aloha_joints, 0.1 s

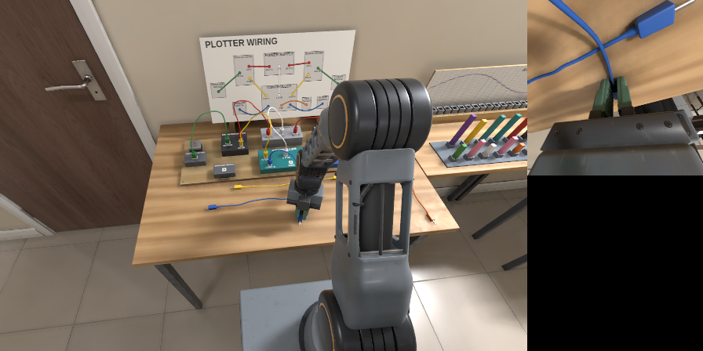R joints 2 31 123 6 38 -167, 395 -1 16, -20 7 -98, -34 -94 0, 11. Torso joints 471. Base. Head -7 52. Camera 15 158 693, 62 -7 -78, -11 -99 0
[0.036, 0.536, 2.148, 0.096, 0.660, -2.914, 0.11, 0.471, 0.000, 0.000, 0.000, -0.114, 0.899]

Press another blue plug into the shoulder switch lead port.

[0.034, 0.518, 2.147, 0.095, 0.679, -2.909, 0.00, 0.471, 0.000, 0.000, 0.000, -0.113, 0.899]
